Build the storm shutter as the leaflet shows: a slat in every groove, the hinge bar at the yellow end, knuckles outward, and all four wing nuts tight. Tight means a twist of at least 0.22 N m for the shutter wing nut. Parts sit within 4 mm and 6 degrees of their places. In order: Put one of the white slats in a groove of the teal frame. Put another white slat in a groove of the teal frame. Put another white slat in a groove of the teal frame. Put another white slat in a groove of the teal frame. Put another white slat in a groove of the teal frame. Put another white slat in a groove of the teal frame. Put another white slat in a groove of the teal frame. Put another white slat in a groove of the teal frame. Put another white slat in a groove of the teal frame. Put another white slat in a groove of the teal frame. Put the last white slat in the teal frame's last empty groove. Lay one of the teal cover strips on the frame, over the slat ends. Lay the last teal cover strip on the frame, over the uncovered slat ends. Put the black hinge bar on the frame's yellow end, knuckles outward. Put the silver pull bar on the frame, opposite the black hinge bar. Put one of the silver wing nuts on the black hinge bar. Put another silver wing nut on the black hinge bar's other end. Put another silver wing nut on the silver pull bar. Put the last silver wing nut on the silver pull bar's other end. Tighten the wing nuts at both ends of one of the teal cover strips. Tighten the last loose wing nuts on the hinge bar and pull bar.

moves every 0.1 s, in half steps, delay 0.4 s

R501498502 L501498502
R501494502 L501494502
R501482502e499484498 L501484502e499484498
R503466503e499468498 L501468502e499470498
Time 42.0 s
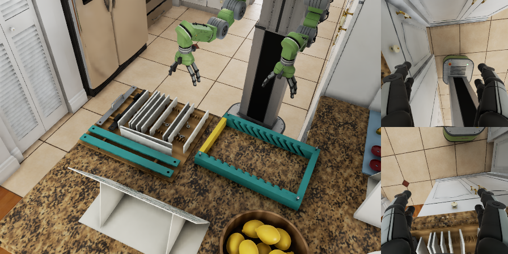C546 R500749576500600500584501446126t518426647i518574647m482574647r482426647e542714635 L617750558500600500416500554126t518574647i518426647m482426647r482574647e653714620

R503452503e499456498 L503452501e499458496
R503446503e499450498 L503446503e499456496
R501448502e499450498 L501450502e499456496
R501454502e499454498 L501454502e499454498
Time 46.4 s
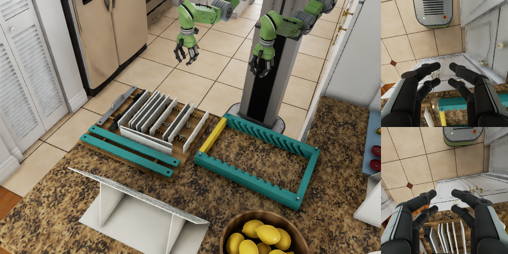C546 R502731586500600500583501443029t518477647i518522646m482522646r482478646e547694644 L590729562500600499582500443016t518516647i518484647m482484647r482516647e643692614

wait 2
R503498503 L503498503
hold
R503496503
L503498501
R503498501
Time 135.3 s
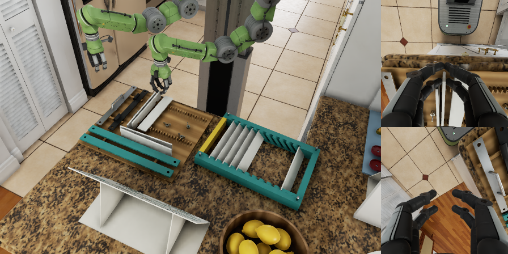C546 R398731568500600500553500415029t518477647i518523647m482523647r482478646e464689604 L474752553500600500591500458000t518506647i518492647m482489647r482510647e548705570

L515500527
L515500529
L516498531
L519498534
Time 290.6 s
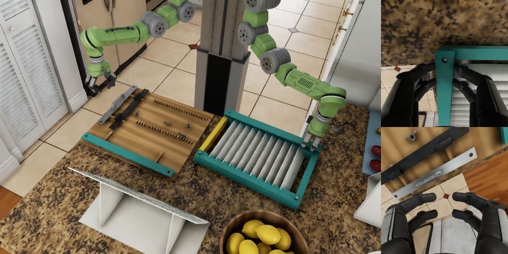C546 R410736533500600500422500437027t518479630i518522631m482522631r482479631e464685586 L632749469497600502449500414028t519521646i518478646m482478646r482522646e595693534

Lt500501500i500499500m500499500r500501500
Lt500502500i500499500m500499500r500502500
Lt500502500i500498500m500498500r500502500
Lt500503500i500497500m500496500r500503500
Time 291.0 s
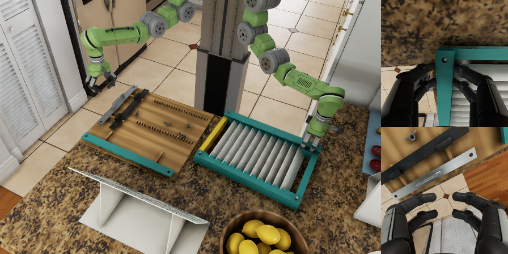C546 R410736533500600500422500437027t518479630i518522631m482522631r482479631e464685586 L632749469498600502449500414030t519522646i518477646m482477646r482523646e595694534

Li500497500m500497500
Lt500502500m500498500r500502500
Lt500502500m500499500
Lr500501500
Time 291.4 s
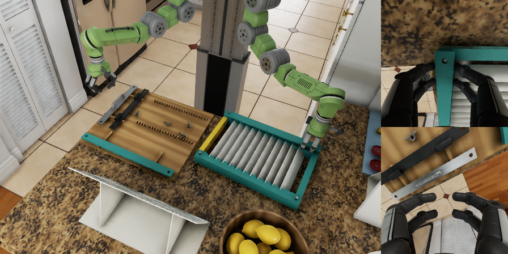C546 R410736533500600500422500437027t518479630i518522631m482522631r482479631e464685586 L632750469498600502449501414035t519525646i518474646m482475646r482525646e595694534

Lm500499500
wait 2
L498498501
hold
L497498499
L499498498
hold
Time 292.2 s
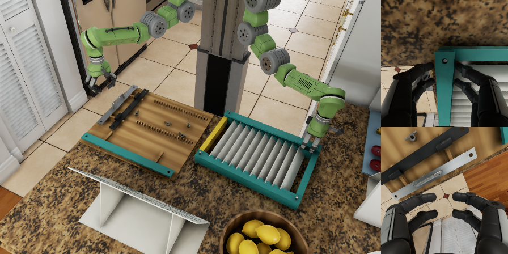C546 R410736533500600500422500437027t518479630i518522631m482522631r482479631e464685586 L632750469498600502449501414041t519528646i518472646m482472647r482528646e595694534

hold
L501498502
hold
hold
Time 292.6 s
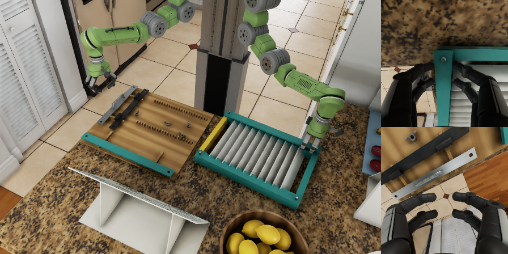C546 R410736533500600500422500437027t518479630i518522631m482522631r482479631e464685586 L631750468498600502449501414041t519528646i518472646m482472647r482528646e595694533

L499498503
L497498505
L498500507
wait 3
L501490502
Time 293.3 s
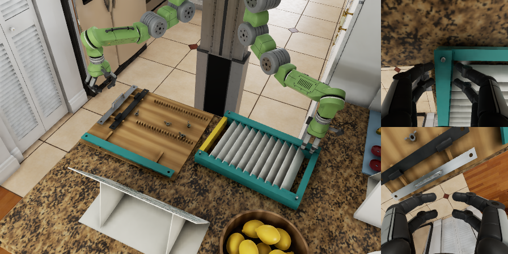C546 R410736533500600500422500437027t518479630i518522631m482522631r482479631e464685586 L631750468498600502449501414041t519528646i518472646m482472647r482528646e595694533

L501478504
L501464504
L501456502
L501454502
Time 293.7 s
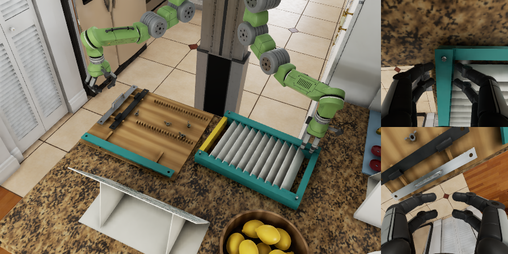C546 R410736533500600500422500437027t518479630i518522631m482522631r482479631e464685586 L631750468498600502449501414041t519528646i518472646m482472647r482528646e595694534

L499460503
L499470503
L501482502
L501490502
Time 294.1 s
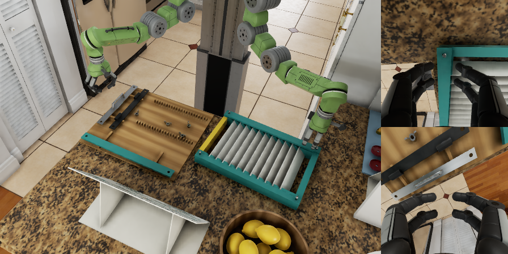C546 R410736533500600500422500437027t518479630i518522631m482522631r482479631e464685586 L632742468498600502449500414041t519528646i518472646m482472647r482528646e595691534

hold
hold
hold
B501497499
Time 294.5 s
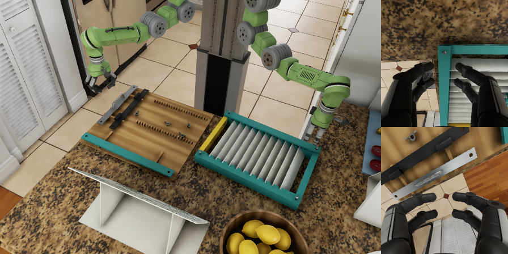C546 R410736533500600500422500437027t518479630i518522631m482522631r482479631e464685586 L631737468498600502449500414041t519528646i518472646m482472647r482528646e595688533

B501490495
B502479489
B503467483
B504457478
B504449473
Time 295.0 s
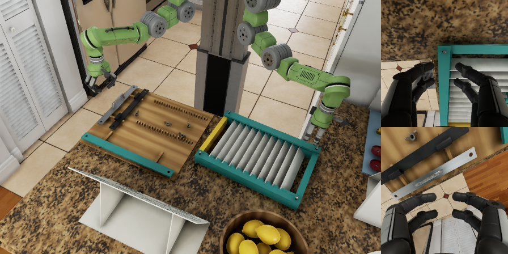C546 R409736534500600500422500438027t518479630i518522631m482522631r482479631e463685587 L630737468497600502448501415041t519528646i518472646m482472647r482528646e593688533

B504443470
B505440469
B505439468
B504439468
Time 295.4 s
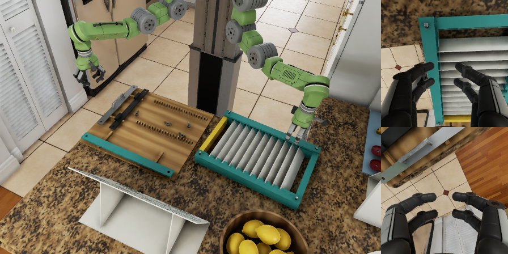C546 R387736549500600500418500443027t518479630i518522631m482522631r482479631e445686598 L604737469498600502443501418041t519528646i518472646m482472647r482528646e572688537

B504442470
B504447473
B504454476
B503463480
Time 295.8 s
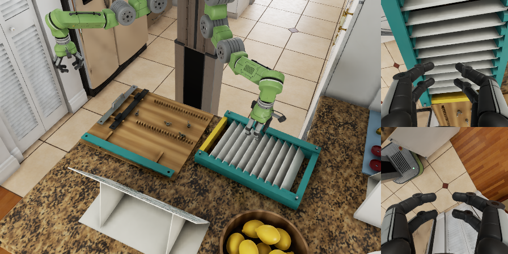C546 R361736571500600500413500450027t518479630i518522631m482522631r482479631e427685612 L571737473498600503436501423041t519528646i518472646m482472647r482528646e549688542

B502474486
B501485492
hold
hold
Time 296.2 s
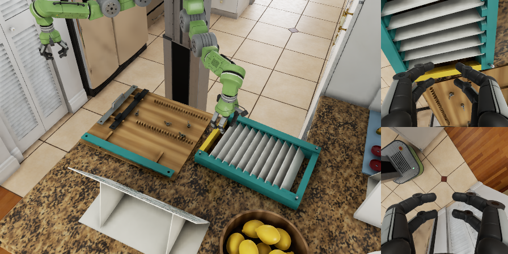C546 R338737594500600500410500457027t518479630i518522631m482522631r482479631e406685631 L539736480499600502430501428041t519528646i518472646m482472647r482528646e522688550

hold
hold
hold
hold
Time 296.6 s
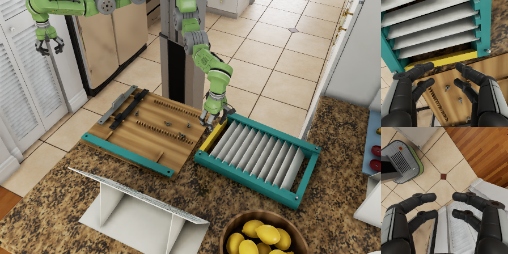C546 R333736600500600500409500459027t518479630i518522631m482522631r482479631e400685637 L532737482499600502429501430041t519528646i518472646m482472647r482528646e514688553

hold
hold
hold
E501500
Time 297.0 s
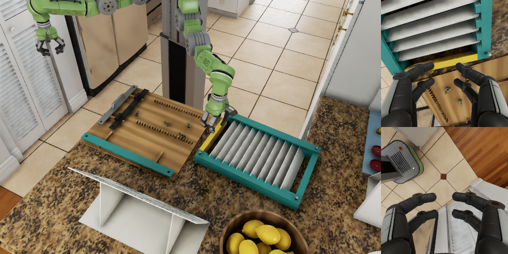C546 R334736599500600500409500459027t518479630i518522631m482522631r482479631e400685637 L533737481498600503429501430041t519528646i518472646m482472647r482528646e514688553

E514497
E542492
E576485
E605479
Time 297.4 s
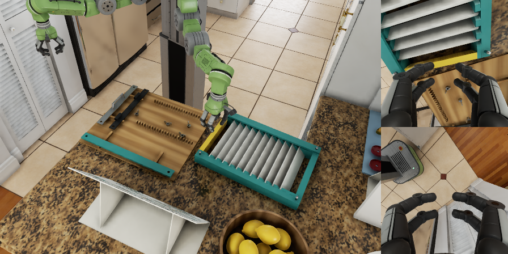C546 R334736599500600500409500459027t518479630i518522631m482522631r482479631e400685637 L533737481498600503429501430041t519528646i518472646m482472647r482528646e514688553

E621476
E619476
E599480
E565487
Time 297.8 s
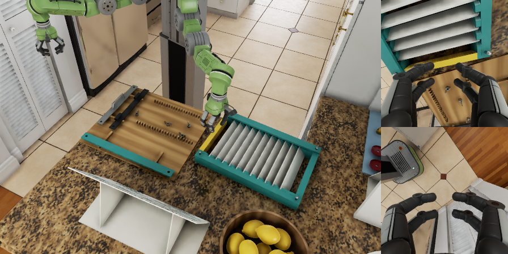C546 R334736599500600500409500459027t518479630i518522631m482522631r482479631e400685637 L533737481498600503429501430041t519528646i518472646m482472647r482528646e514688553

hold
hold
hold
hold
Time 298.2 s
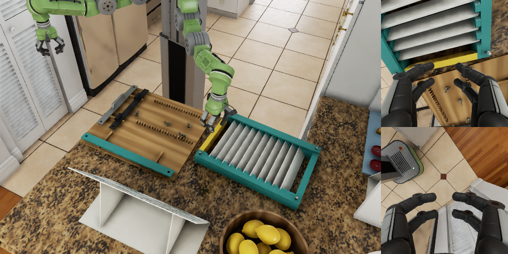C546 R334736599500600500409500459027t518479630i518522631m482522631r482479631e400685637 L533737481498600503429501430041t519528646i518472646m482472647r482528646e514688553

hold
hold
L489498502500492500500t500502500i500498500m500498500r500502500
L475498501500480500500
L455500499500466500500i500498500
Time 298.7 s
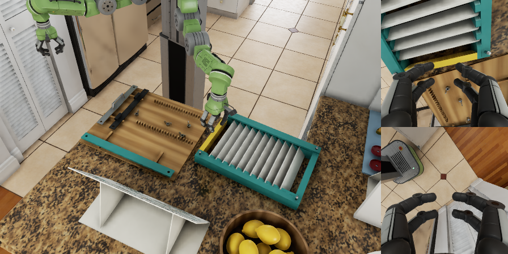C546 R334736599500600500409500459027t518479630i518522631m482522631r482479631e400685637 L533737481498600503429501430041t519528646i518472646m482472647r482528646e514688553

L437500498500452500500
L421498496500436500500
L407496496500424500500
L397496495500416500500
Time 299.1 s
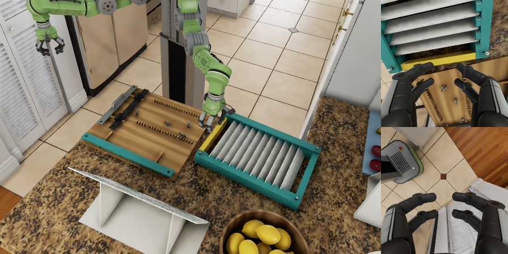C546 R334736599500600500409500459027t518479630i518522631m482522631r482479631e400685637 L529737481498600502436501423044t519530646i518470646m482470647r482530646e513688553

L394498497500412500500
L393500497500412500500
L391500494500410500500
L391498494500410502500e460508484
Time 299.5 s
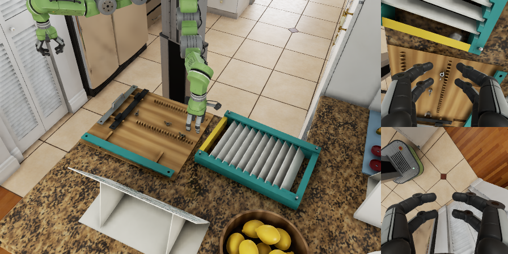C546 R334736599500600500409500459027t518479630i518522631m482522631r482479631e400685637 L511737480498600501481501402045t519530646i518470646m482470647r482530646e507692554

L391496494500410502500
L390496498500410500500
L390498498500412500500e453500480
L389502496500412502500
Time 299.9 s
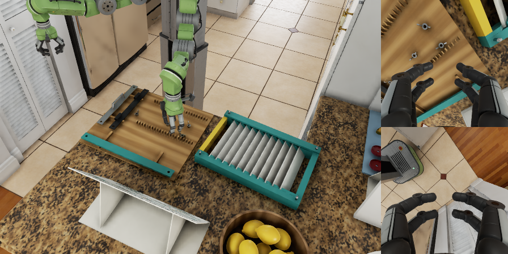C546 R334736599500600500409500459027t518479630i518522631m482522631r482479631e400685637 L487737478498600500546501411045t519530646i518470646m482470647r482530646e499697552

L389504494500410502500
L387500493500410502500
L389496494500412502500
L391494494500410502500
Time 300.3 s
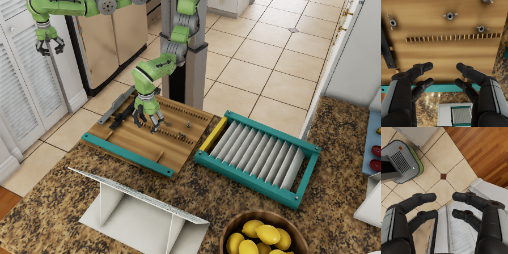C546 R334736599500600500409500459027t518479630i518522631m482522631r482479631e400685637 L463737477500600499591500458045t519530646i518470646m482470647r482530646e490697547

L395492493500412502500
L402494492499418504500
L411496494499424504500
L425500495498434502500
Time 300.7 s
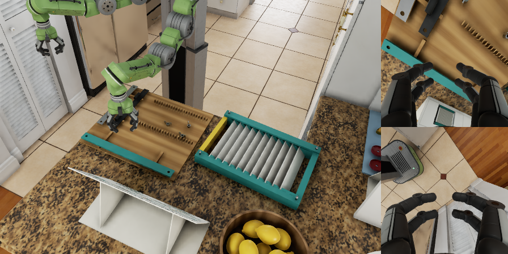C546 R334736599500600500409500459027t518479630i518522631m482522631r482479631e400686637 L435737475501600500595499532045t519530646i518470646m482470647r482530646e473695539

L440504496498444502500
L458520498499460504500
L473534501499474504500
L490544500497486504500
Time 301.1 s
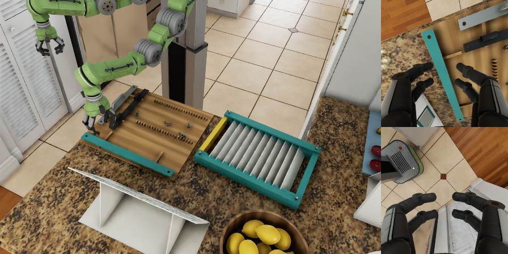C546 R334736599500600500409500459027t518479630i518522631m482522631r482479631e400686637 L417737474501600500567499574045t519530646i518470646m482470647r482530646e464689535

L502546500
L506540501500500502500
L506526501
L504512503
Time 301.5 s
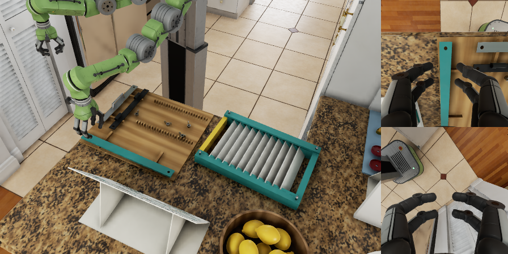C546 R334736599500600500409500459027t518479630i518522631m482522631r482479631e400686637 L408742473500600500545500589045t519530646i518470646m482470647r482530646e457682533

hold
hold
hold
hold
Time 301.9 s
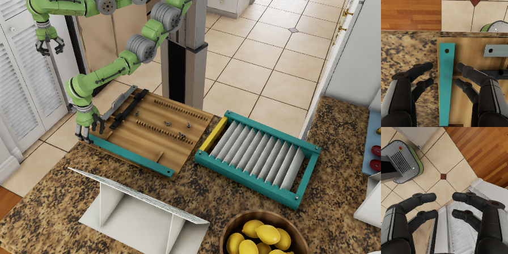C546 R334736599500600500409500459027t518479630i518522631m482522631r482479631e400686637 L408750473500600500544500590045t519530646i518470646m482470647r482530646e458684533

hold
L506498501
L508498502
hold
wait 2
